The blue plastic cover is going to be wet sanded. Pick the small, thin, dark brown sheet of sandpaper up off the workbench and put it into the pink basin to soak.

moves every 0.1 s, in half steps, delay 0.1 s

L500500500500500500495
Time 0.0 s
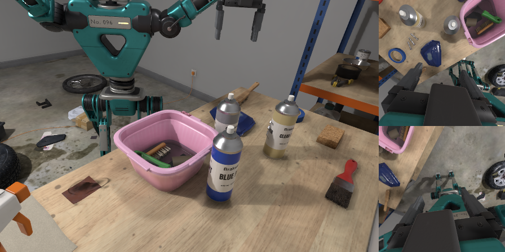C533 R433516441500600500400500494094e368495433 L533534420500600500400500494094e540493492

L494502497495500507500
L485506490486500518491
L476512483474502529500
L467516478467502538495
L459518475460502547500
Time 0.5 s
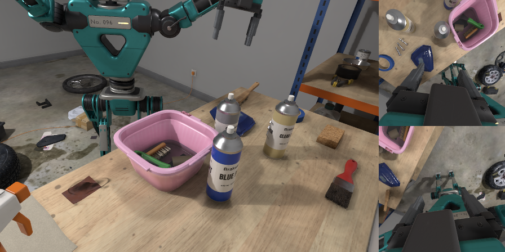C533 R433516441500600500400500494094e368495433 L529536417483598486402483496081e544498495

L451516470455502555496
L446516465454502557500
L440514462456500559495
L433514457456500561500
L429512455458500561496
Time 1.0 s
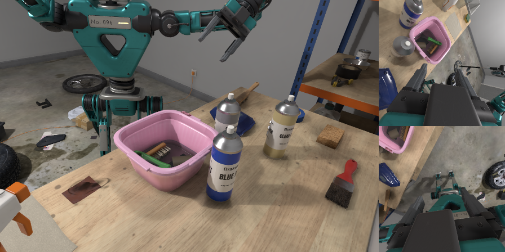C533 R433516441500600500400500494094e368495433 L514540408439562452424436514071e556530502

L427512454465502556500
L431512455472500547495e494562487
L431514453481498540500e485586462
L424516448488500533500e474600438
L417518443495502524496
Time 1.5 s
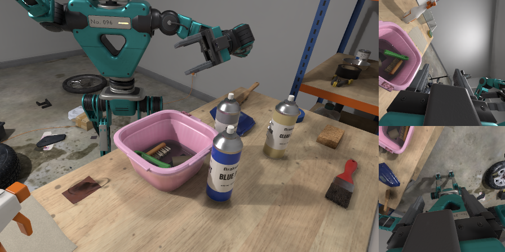C533 R433516441500600500400500494094e368495433 L494544396420514441460415534062e555556498

L409522440502502514500
L407528436512500502495
L410534434520500488500
L413538436528500473496
L417546437531498460500
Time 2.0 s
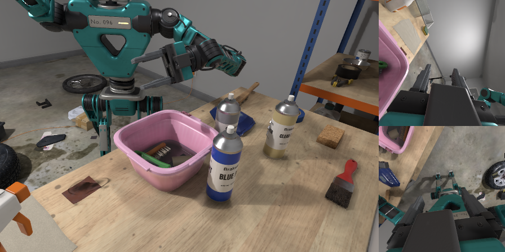C533 R433516441500600500400500494094e368495433 L468550379419516444463411528050e545568474

L425552438533496448495
L435558441534494438500
L447560445531492429496
L458560452528492427500
L469560458522494426500
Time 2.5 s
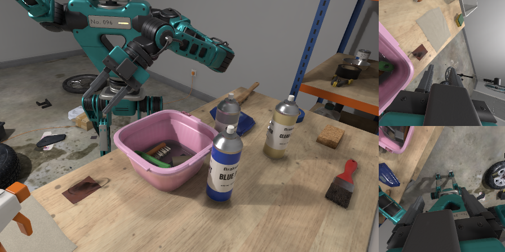C533 R433516441500600500400500494094e368495433 L447564363444569454421439504040e526554443

L479560463518494424500
L486558468511494429500
L492554471506494440500
L493554473503496460500
L491556477501498480500
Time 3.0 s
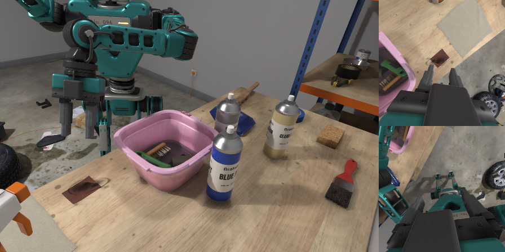C533 R433516441500600500400500494094e368495433 L440579354497592462400495497040e495541427

L492554483
L494542487
L497526492
L501510496
hold
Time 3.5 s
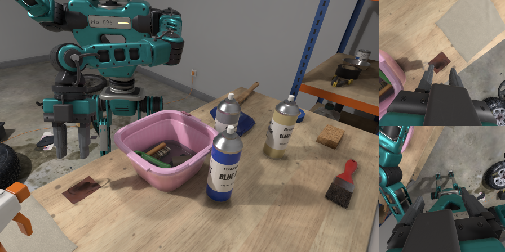C533 R433516441500600500400500494094e368495433 L437590351502592462400500496040e485545426

hold
hold
L505520495500496500500e496504499
L506540487500492500500e490510503
L507560481500488500500
L509570479500486500500
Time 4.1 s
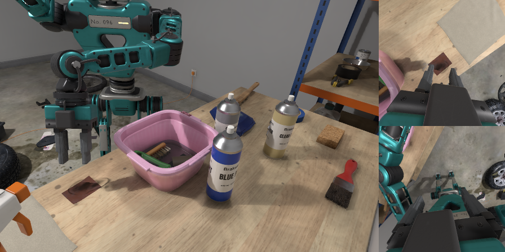C533 R433516441500600500400500494094e368495433 L438595349503592462400500493040e484546426

L507566481500490500500
L504550486500494502500
L503536492
L503522494
L501512496
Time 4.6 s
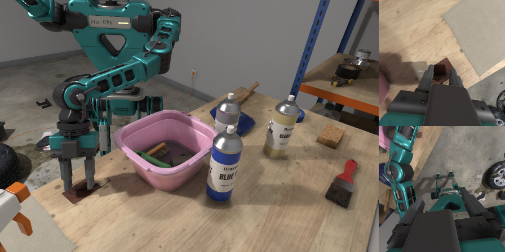C533 R433516441500600500400500494094e368495433 L439610345505593463401500485040e476553427

hold
hold
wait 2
L500502500
L500504500
L500504500
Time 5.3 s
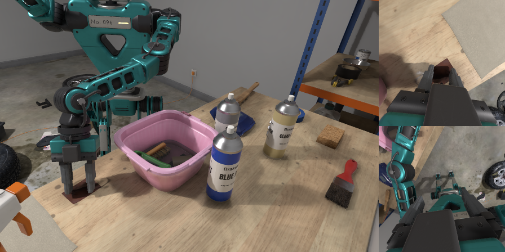C533 R433516441500600500400500494094e368495433 L439612344505593462401499485040e475554427

L500504500
hold
L500504500
L500506500
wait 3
L500506500500498500500
hold
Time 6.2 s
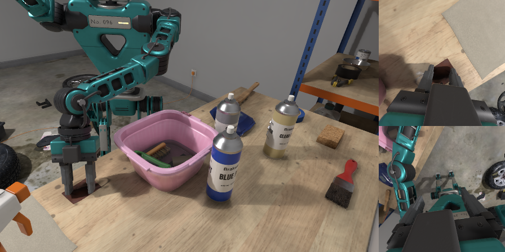C533 R433516441500600500400500494094e368495433 L439612344505592462401500485040e475554427

hold
L500506502500500500490
L499506504500500500490
L499506504502500500490
L500506502502500500490
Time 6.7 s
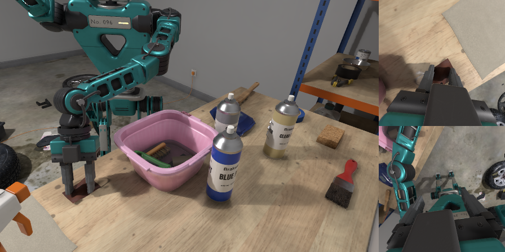C533 R433516441500600500400500494094e368495433 L439612345506592462401500484034e475554427

L500506500500500500490
L500506500500500500490
L502506500500500500490
L500506500502500500492
L500506500502500500495
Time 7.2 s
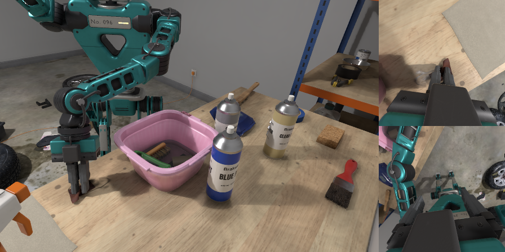C533 R433516441500600500400500494094e368495433 L439612345506592462401500485011e475554427

L500506500
hold
hold
L502502500500500500500
L502496500
L499486496
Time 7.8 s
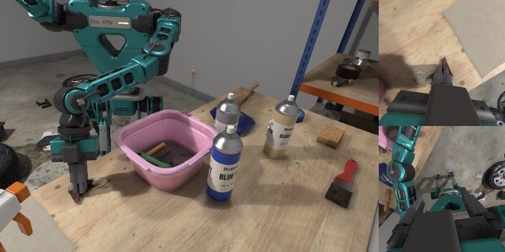C533 R433516441500600500400500494094e368495433 L439612345506592462401500485003e475554427

L493474493
L497458492500498500495
L509444495502496500500
L522430501504494502500
L535422507506492503500
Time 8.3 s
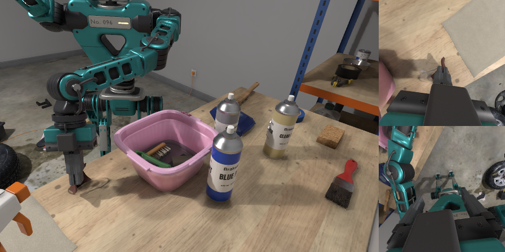C533 R433516441500600500400500494094e368495433 L440601344506593463402500483002e474549427

L545418510508490503500
L553418515508488503500
Re502500500 L564428522508486501500e556462503
L573442530508486501500e568470507
L582460537510488503500e581484514
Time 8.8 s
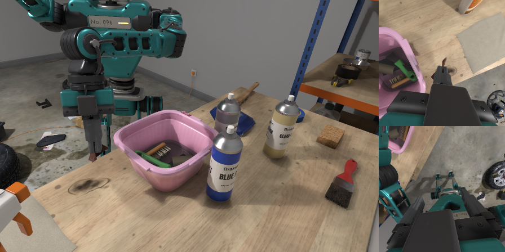C533 R433516441500600500400500494094e368495433 L455580348508595470404499472002e487539426

L589474542510488503500
L591488544508486503500
L591498546508486503500
L591502548510488503500
L589502548510488501500
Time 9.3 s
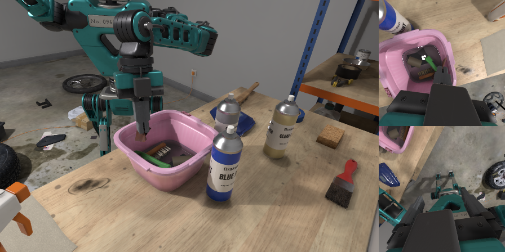C533 R433516441500600500400500494094e368495433 L479574359508597478408498461002e510538432

L581500543508490501500
L570500537506492503500e554500533
L555502527504492502500e539498525
L540500519504494501500e524500517
L521500511e511500507
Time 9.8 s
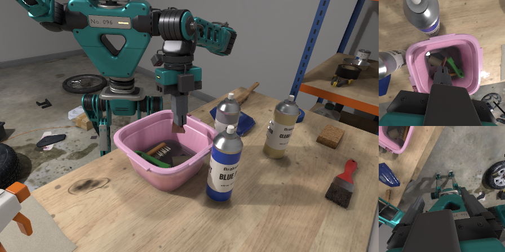C533 R433516441500600500400500494094e368495433 L499574369508598484412499453002e526540441

Le504498502
hold
hold
L498524500504498502500
L498548500508498503500
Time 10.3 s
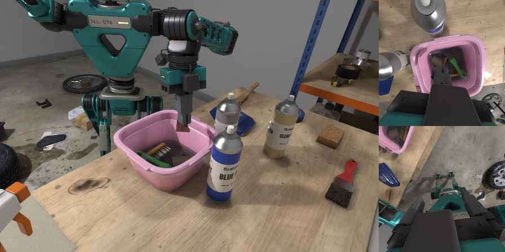C533 R433516441500600500400500494094e368495433 L500575370508599485412500452002e527539442

L500572500509500505500
L500584500511500507500
L498584502511500507500
L498574500509500505500
L498558500508500503500
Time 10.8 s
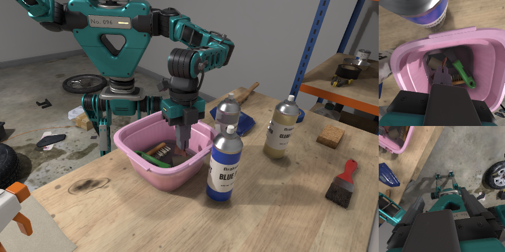C533 R433516441500600500400500494094e368495433 L500595370502600495412500452002e525548441

L500544500506500503500
L500530500504500502500
L500520500504500502500
L500510500
hold
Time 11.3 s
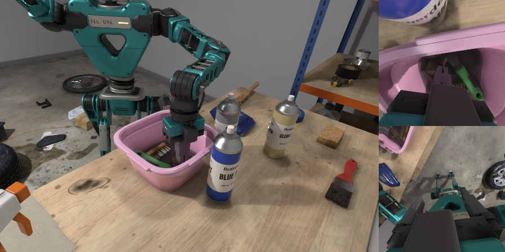C533 R433516441500600500400500494094e368495433 L500605370500600500412500452002e523553440

hold
L500500500500498500530
hold
L500500500500500500500
hold
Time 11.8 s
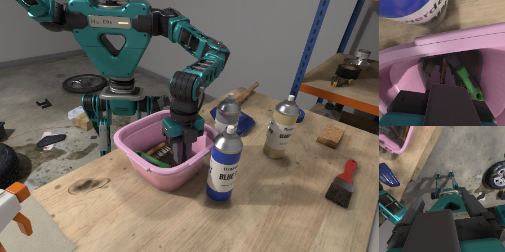C533 R433516441500600500400500494094e368495433 L500605370500600500413500452018e522553440

hold
hold
L500498500
L500486500498500500500
L500472500496500498500e510480503
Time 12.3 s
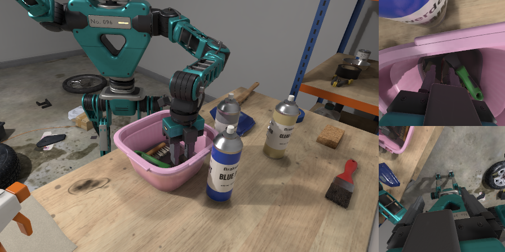C533 R433516441500600500400500494094e368495433 L500605370500600500412500452032e522553440

L502454500493500495500
L502440500491500495500
L502428500491500495500
L500418502489500495540
L495416509489500495540
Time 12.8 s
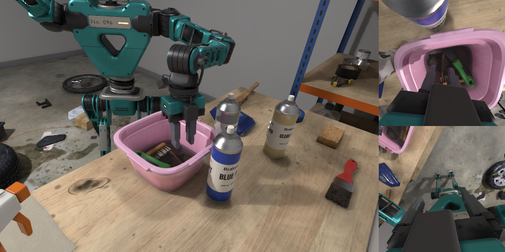C533 R433516441500600500400500494094e368495433 L500589370504600492412500452032e526546441

L491422519491500495540
L484436530495500495540
L481452536496500498540
L482468534498500500540
L487480526500500500536
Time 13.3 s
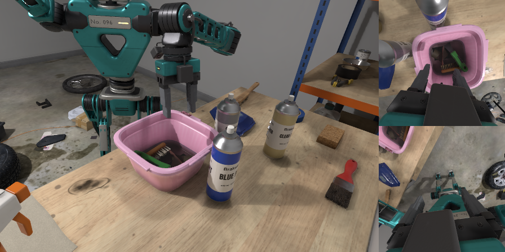C533 R433516441500600500400500494094e368495433 L496571377508598484412499452063e530540444

L492492515
hold
hold
hold
hold
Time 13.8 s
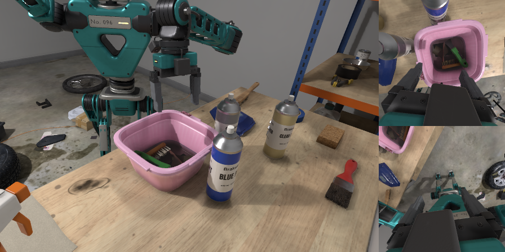C533 R433516441500600500400500494094e368495433 L495569380508598484412500452094e531539445

hold
hold
hold
hold
hold
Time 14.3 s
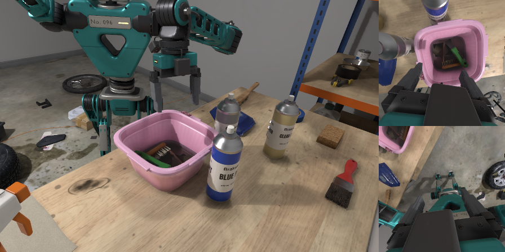C533 R433516441500600500400500494094e368495433 L495569380508598485412500452094e531539445

hold
hold
hold
hold
hold
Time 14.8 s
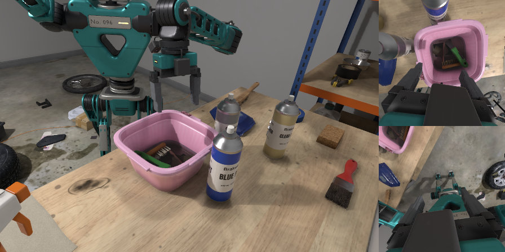C533 R433516441500600500400500494094e368495433 L495569380508598485412500452094e531539445

done
